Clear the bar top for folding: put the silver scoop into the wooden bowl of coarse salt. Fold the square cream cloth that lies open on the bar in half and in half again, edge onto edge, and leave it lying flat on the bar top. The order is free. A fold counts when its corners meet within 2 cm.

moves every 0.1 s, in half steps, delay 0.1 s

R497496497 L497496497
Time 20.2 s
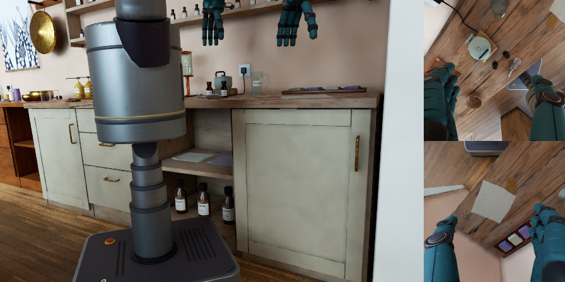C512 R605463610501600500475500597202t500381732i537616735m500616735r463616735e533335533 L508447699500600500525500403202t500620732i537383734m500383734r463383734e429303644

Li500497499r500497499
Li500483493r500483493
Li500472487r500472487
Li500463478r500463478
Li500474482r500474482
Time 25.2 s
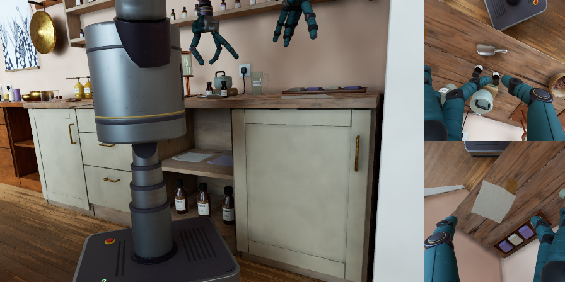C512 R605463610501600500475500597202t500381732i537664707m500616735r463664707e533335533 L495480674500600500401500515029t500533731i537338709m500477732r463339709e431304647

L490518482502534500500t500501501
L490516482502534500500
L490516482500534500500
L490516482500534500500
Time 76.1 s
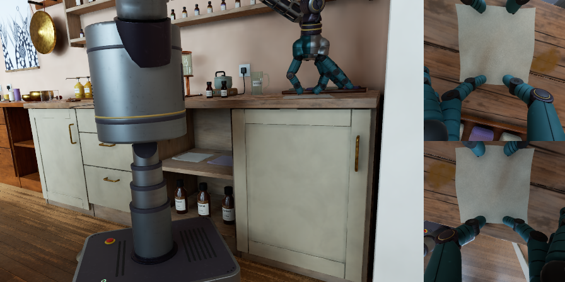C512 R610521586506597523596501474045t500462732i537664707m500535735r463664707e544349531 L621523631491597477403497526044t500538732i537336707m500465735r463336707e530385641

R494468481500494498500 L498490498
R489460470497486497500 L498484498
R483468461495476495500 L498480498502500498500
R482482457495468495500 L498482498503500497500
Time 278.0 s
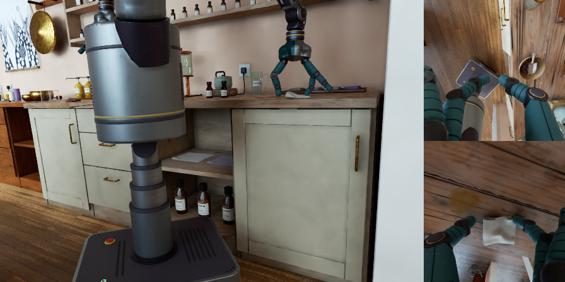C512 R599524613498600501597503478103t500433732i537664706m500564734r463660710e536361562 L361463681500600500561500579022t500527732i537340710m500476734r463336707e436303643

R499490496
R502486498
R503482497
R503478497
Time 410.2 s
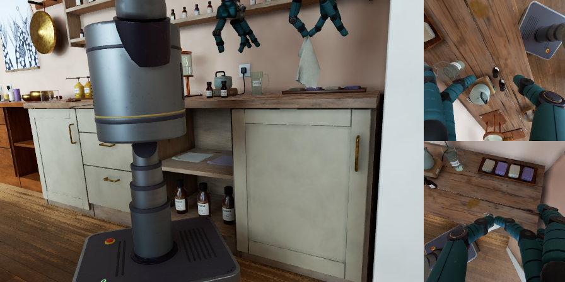C512 R607460582516582555596500473000t500485733i537625732m500511735r463639727e528328467 L529464667501600501418501443104t500568732i537340710m500435734r463336707e449303638

hold
hold
hold
hold
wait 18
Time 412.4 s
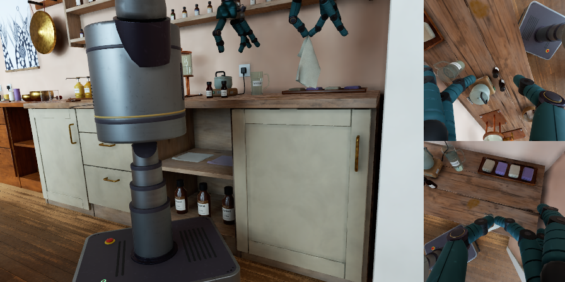C512 R607460582516582555596500473000t500485733i537625732m500511735r463639727e528328467 L529464667501600501418501443104t500568732i537340710m500435734r463336707e449303638

hold
hold
hold
hold
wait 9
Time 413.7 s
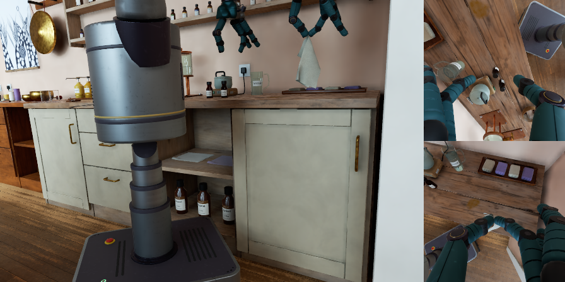C512 R607460582515582555596500473000t500485733i537625732m500511735r463639727e528328467 L529464667501600501418501443104t500568732i537340710m500435734r463336707e449303638

hold
hold
hold
hold
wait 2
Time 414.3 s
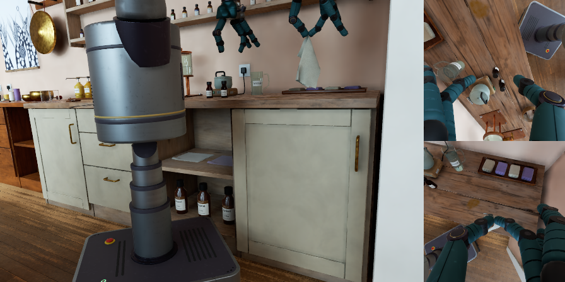C512 R607460582515582555596500473000t500485733i537625732m500511735r463639727e528328467 L529464667501600501418501443104t500568732i537340710m500435734r463336707e449303638

hold
hold
hold
hold
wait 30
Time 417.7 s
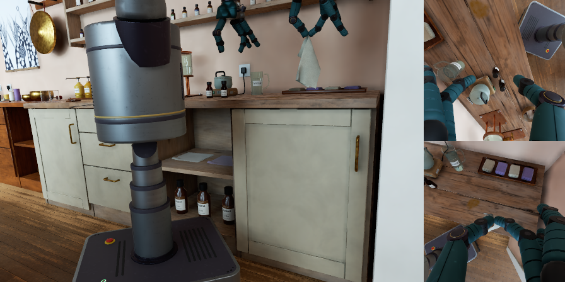C512 R607460582515582555596500473000t500485733i537625732m500511735r463639727e528328467 L529464667501600501418501443104t500568732i537340710m500435734r463336707e449303638

hold
hold
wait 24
R498498500
R501512514495502495500
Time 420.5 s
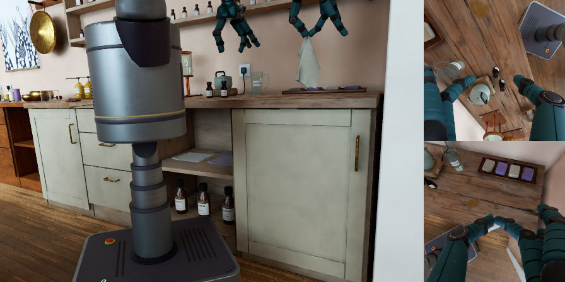C512 R607460582515582555596500473000t500485733i537625732m500511735r463639727e528328467 L529464667501600501418501443104t500568732i537340710m500435734r463336707e449303638

R507526531490504490500
R506534544489506488500
R508534543489506486500
R506532538486506485500e500484602
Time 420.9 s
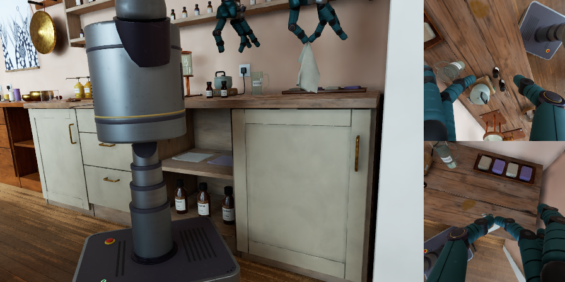C512 R609466589522584550595493471000t500485733i537625732m500511735r463639727e530326477 L529464667501600501418501443104t500568732i537340710m500435734r463336707e449303638

R506528536486506485500e495482608
R503528534489506486500e489482617
R505528534489506486500
R505530532489506486500
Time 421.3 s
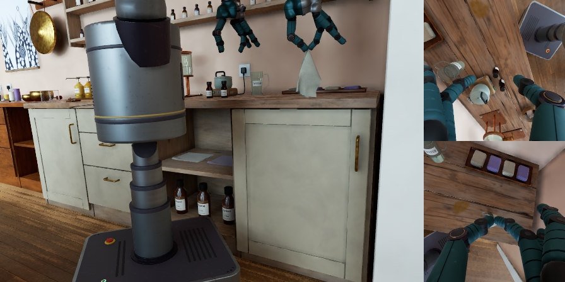C512 R612475598532585543593481469000t500485733i537625732m500511735r463639727e529323502 L529464667501600501418501443104t500568732i537340710m500435734r463336707e449303638

R505530534489506486500 L500496498
R505530534489506486500
R508532535488506484500
R508534535488506482500
